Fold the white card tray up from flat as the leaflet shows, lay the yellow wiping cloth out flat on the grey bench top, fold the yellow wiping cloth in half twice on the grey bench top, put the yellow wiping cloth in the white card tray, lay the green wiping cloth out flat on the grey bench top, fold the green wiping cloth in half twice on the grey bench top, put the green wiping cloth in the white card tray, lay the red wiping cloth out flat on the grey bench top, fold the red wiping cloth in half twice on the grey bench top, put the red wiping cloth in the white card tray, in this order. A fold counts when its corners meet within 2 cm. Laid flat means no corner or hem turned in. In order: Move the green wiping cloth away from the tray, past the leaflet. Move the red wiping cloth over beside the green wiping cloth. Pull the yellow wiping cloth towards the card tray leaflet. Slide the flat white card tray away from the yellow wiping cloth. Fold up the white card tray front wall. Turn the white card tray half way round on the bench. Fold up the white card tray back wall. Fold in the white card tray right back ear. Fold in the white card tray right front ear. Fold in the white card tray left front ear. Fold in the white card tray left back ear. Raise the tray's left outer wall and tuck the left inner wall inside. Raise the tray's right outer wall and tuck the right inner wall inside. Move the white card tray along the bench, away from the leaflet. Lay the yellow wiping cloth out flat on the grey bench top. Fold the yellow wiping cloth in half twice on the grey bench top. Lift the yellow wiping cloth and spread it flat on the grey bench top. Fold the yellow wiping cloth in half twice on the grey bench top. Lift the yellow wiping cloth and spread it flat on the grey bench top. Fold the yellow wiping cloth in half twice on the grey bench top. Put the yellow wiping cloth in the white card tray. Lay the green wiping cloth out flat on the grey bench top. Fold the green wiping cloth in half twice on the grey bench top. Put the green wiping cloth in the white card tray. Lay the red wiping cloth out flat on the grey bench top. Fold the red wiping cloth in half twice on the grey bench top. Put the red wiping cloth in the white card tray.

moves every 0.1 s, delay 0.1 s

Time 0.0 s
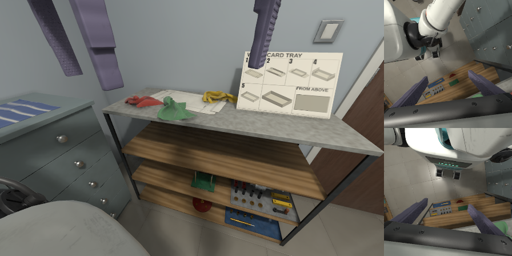C534 R532502274498600500420498560128e567473217 L464513294499600498420500560128e404480268 E537533

hold
B500500502
B500500507
B500500514
B500500522
B500500529
L499500500 B500500535
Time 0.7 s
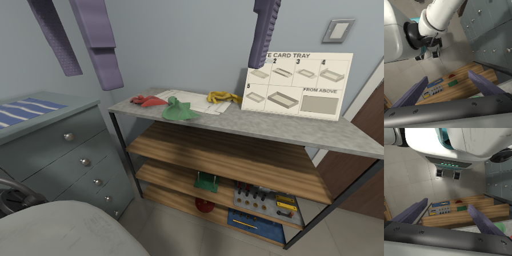C534 R532502274497600500420498560128e567473217 L464513294499600498420500560128e403480268 E537533

B500500541
R499500500 B500500548
B500500554
B500500559
B500500564
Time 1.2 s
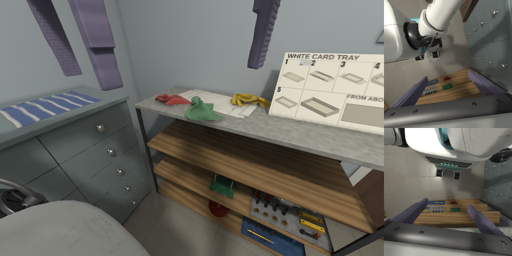C534 R532502274497600500420498560128e567473217 L464513294499600498420500560128e404480268 E537533

B500500568
B500500572
B500500576
L499500499 B500500579
B500500581
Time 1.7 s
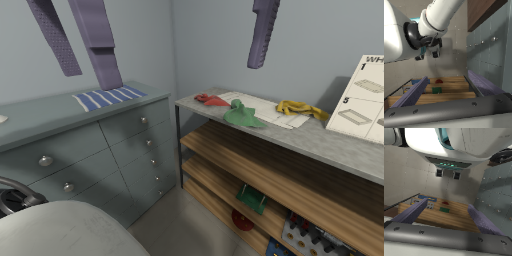C534 R532502274498600500420498560128e567473217 L464513294499600498420500560128e404480268 E537533

B500500582
R500500501 B500500583
B500500584
B500500584
B500500583
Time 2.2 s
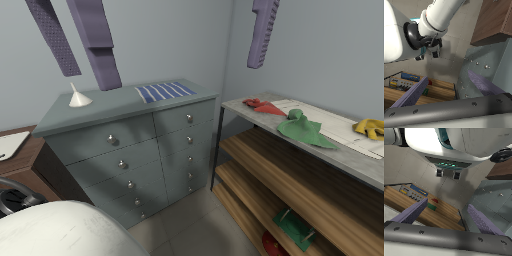C534 R532502274498600500420498560128e566473217 L463513294499600498420500560128e403480268 E537533

B500500582
B500500580
B500500577
B500500573
B500500570
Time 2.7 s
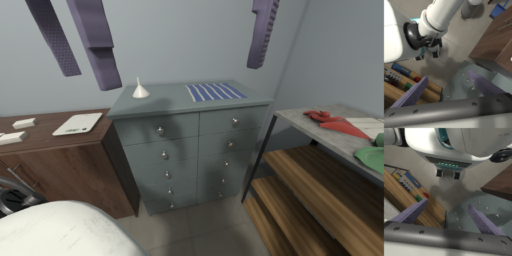C534 R532502274498600500420498560128e566473217 L463513294499600498420500560128e403480268 E537533

B500500566
B500500561
R500500499 L501500500 B500500555
B500500550
B500500544
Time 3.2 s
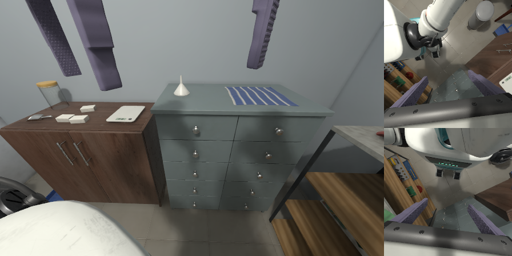C534 R532502274498600500420498560128e566473218 L463513294499600498420500560128e402480267 E537533

B500500538
B500500531
R501500500 B500500524
B500500517
L501500501 B500500511
